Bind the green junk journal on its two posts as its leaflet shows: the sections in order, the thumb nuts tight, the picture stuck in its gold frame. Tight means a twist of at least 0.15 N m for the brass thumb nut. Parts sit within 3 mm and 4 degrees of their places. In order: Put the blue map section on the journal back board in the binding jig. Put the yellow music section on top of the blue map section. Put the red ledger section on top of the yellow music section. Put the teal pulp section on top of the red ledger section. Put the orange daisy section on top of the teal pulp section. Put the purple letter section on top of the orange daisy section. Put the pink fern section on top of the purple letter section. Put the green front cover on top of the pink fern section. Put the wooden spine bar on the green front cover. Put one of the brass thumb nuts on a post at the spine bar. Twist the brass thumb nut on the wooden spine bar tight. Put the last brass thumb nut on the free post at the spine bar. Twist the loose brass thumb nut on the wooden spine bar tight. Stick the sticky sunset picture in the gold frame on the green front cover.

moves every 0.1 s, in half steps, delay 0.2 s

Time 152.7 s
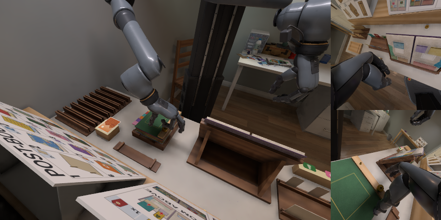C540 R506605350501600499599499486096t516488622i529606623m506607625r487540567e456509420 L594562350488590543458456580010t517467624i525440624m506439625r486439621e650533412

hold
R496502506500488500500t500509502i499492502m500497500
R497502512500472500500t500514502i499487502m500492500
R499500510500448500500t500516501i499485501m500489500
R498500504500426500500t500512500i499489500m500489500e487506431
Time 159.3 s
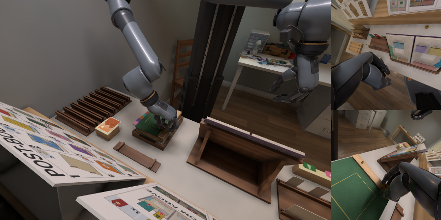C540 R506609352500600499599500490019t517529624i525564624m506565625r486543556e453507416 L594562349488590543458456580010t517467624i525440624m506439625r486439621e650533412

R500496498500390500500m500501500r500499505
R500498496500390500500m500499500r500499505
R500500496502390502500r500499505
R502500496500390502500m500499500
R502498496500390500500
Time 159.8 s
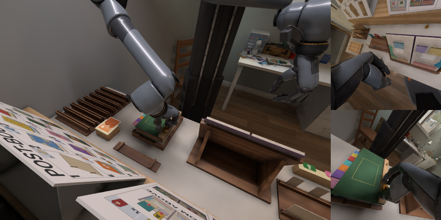C540 R505609352501600499560500580029t517525624i526569624m506570624r487541563e455510391 L594562350488590543458456580010t517467624i525440624m506439625r486439621e650534412

R504498496500390500500
R504500496500392502500
R504500496498402502500
R504498498498416500500
R504498500500440500500
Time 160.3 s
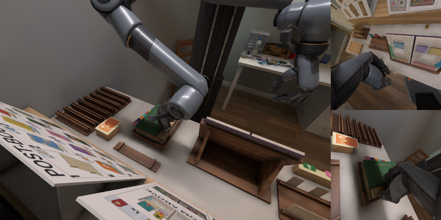C540 R505609351501600501464500593028t517524624i526569624m506569624r487541566e462512376 L594562350488590543458456580010t517467624i525440624m506439625r486439621e650534412

R502500500500464500500
R502500498500482500500
hold
hold
hold
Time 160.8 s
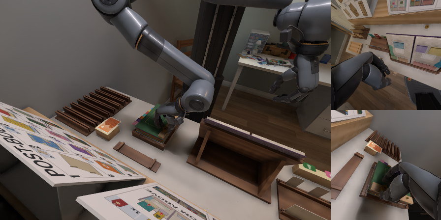C540 R505609351501600501424500565028t517524624i526569624m506569624r487541566e463512372 L594562350488590543458456580010t517467624i525440624m506439625r486439621e650534412

Rt500505500i500496500m500496500
Ri499491500
Rt500505500i500496500m500496500
Rt500499500i500496500m500496500
Rt500499500i500497500m500496500
Rt500501499i500501500m500501500
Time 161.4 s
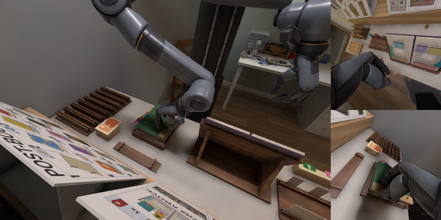C540 R505608351501600501424500564020t517528624i525563624m506565624r487541566e463512372 L594562350488590543458456580010t517467624i525440624m506439625r486439621e650534412

Rt501506499i500500499m500499500r500500499
Rt501508498i500499499m500499499r500500497
R500500500500504500500t501506499i500499500
R498500502500510500500r500500497
R498500502500522500500t500505499i500499500r500500497
R496500500500536500500t500506499
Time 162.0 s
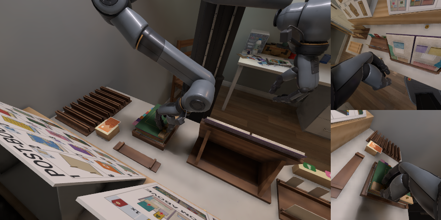C540 R505609351501600501424500565016t517530623i525561624m506563624r487541564e463512372 L594562350488590543458456580010t517467624i525440624m506439625r486439621e650534412

R498500500500552500500t501508498m500498499r500500497
R496500502500568500500i500498499m500497499
R496500502500582500500t502509498i500497499r500501497
R498500502500592500500t502509498
R498500504500596500500m500496499r500501498
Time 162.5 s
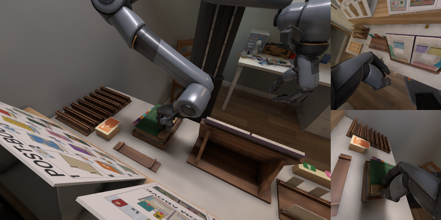C540 R505609351501600500456500590015t516530623i525561624m506563624r487541560e462512375 L594562349488590543458456580010t517467624i525440624m506439625r486439621e650534412

R498500504500596500500t502509498i500496499r500501498e482496551
R500500504502596500500
R500500504502596500500
R500500504500596500500
R500500502498598500500
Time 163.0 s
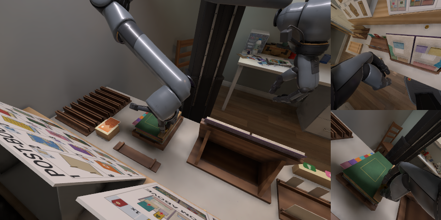C540 R505609351500600500541500591014t517531623i525561624m506562624r486542556e457511387 L594562349488590543458456580010t517467624i525440624m506439625r486439621e650533412

R500500502498598498500
R500500502500596498500
R502500500500596500500
R502502500500598500500
R502500500498594500500e523502597
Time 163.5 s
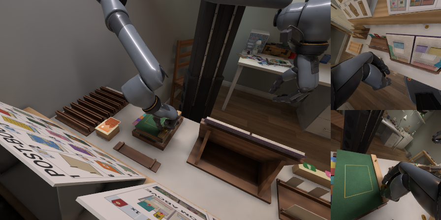C540 R506608352500600500597500524014t517531623i525561624m506563624r486542556e452507406 L594562350488590543458456580010t517467624i525440624m506439625r486439621e650533412

R500500498498586500500e543516605
R502500498498576500500
R502500498498562500500
R500500498498544502500
R500502496498528502500
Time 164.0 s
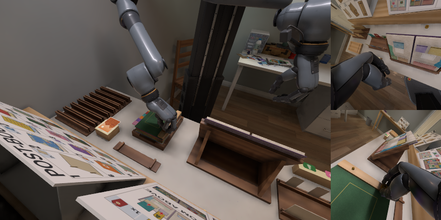C540 R506609352501600501583500444014t517532623i525561624m506563624r486542556e461509431 L594562350488590543458456580010t517467624i525440624m506439625r486439621e650534412

R500502496498516500500
hold
hold
R498500498500488502500t500506498i500497499m500497499
R500500500500474500500t500502500i500499500m500499500
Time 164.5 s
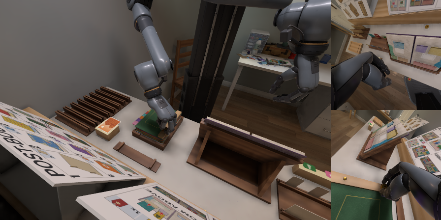C540 R506609352501600500567499426014t517531623i525561624m506562624r486542556e471513441 L594562350488590543458456580010t517467624i525440624m506439625r486439621e650534412

R500502500500450500500t500499500i500501500m500501500e421468425
R498502500500426500500t500499500e408460392
R496502500500408500500t500499500i500502500m500502500e423464375
R496500500502398500500t500498500i500503500m500503500e453480379
R498498500502392500500t500495500i500505500m500505500r500499502e482500391
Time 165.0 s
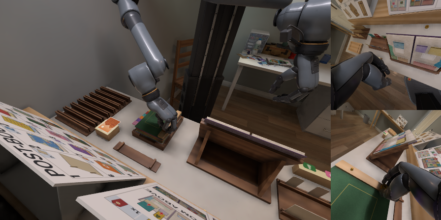C540 R506609352500600499589500454017t518530624i525562624m506563624r486542556e457507426 L594562350488590543458456580010t517467624i525440624m506439625r486439621e650534412

R498498500502390498500i500505500r500499505
R498498500502390498500t499497500r500499505
R498500500502390500500i500501500r500499506
R500500498502390500500r500499505
R500498496500390500500r500499504
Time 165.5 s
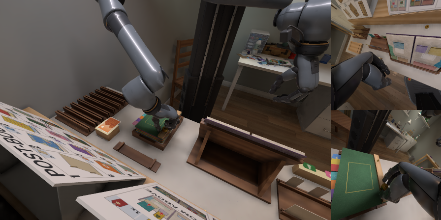C540 R505609352501600499587500549027t517525624i526569624m506569624r487541560e452507398 L594562350488590543458456580010t517467624i525440624m506439625r486439621e650533412

R502498498500390502500
R502498500500390502500r500500501
R502500498500390502500r500500501
R502500498500392502500
R502500498500402502500
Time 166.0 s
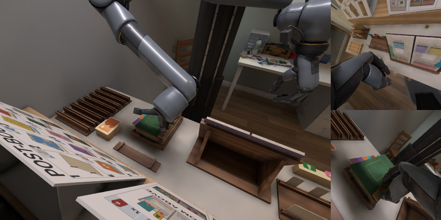C540 R505609351501600500504500600028t517525624i526569624m506569624r487540566e459511380 L594562349488590543458456580010t517467624i525440624m506439625r486439621e650533412

R502498500500414500500
R502498500500438500500
R502500500500464502500
R500500502500484502500
hold
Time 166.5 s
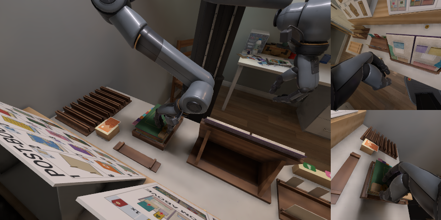C540 R505609351501600501428500570028t517525624i526569624m506569624r487540567e463511372 L594562350488590543458456580010t517467624i525440624m506439625r486439621e650533412

hold
hold
Rt500505500i500496500m500496500
Ri499491500
R500500498t500505500i500496500m500496500
Rt500499500i500495500m500495500
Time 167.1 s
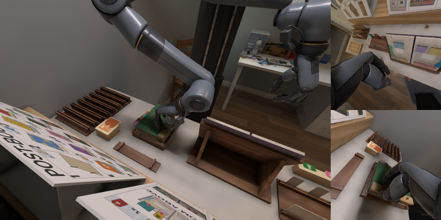C540 R505609351500600501424500565026t517526624i525568624m506568624r487540567e463511371 L594562350488590543458456580010t517467624i525440624m506439625r486439621e650533412

R500500500
Rt501502500i500501500m500501500
Rt501507498i500500499m500500499r500500499
Rr500500497
R500500500500504500500i500499500m500499500
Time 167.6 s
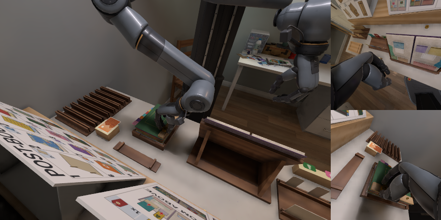C540 R505609351500600501424500565019t517527624i525562624m506563624r487540567e463511371 L594562350488590543458456580010t517467624i525440624m506439625r486439621e650533412

R498500500500510500500t500506499i500499500m500498500r500500497
R498500502500522500500m500497499r500500497
R498500502500536500500t501507499i500498500r500500497
R498500502500552500500r500500497
R498500502500568500500t502508498i500498499m500497499r500500497
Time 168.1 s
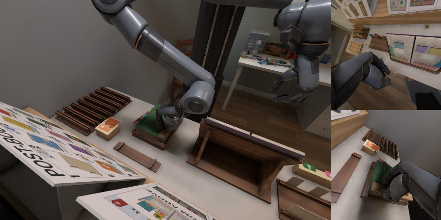C540 R505609350500600500432500574016t516530623i525561624m506563624r487540562e463511371 L594562350488590543458456580010t517467624i525440624m506439625r486439621e650533412

R498500502500580500500t502509498i500497499m500496499
R498500502500590500500r500501498
R498500502500594498500t501510497i500496499
R498500502500596498500m500495498r500501499
R500500502500596500500r500501499
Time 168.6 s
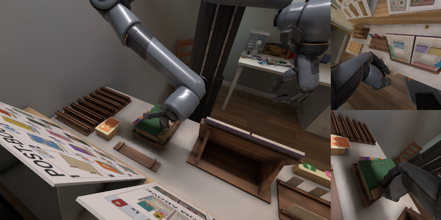C540 R505609351500600500497500600015t517531623i525561624m506563624r487541558e460511377 L594562349488590543458456580010t517467624i525440624m506439625r486439621e650533412

R500500504500596500500r500501499
R500500502500596498500
R500502502500596498500e481488575
R502502502500596500500
R502500500498596500500
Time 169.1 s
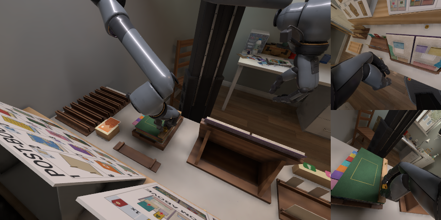C540 R505609352500600500577499564014t516531623i525561624m506563624r487542557e454508392 L594562350488590543458456580010t517467624i525440624m506439625r486439621e650533412

R502500500498596500500
R502502500498596500500
R502502498498594500500
R502500498498588500500e541516601
R502500498498574500500e563532606
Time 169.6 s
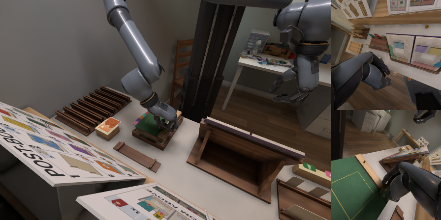C540 R506609352500600501598500479014t517532623i525561624m506563624r487542557e451505413 L594562350488590543458456580010t517467624i525440624m506439625r486439621e650533412

R502500498498560500500e575536593
R500500498498544500500e569530571
R500500498498528502500e553522544
R500500498498514502500e532512524
Rt501505499i500496499m500496499r500501500
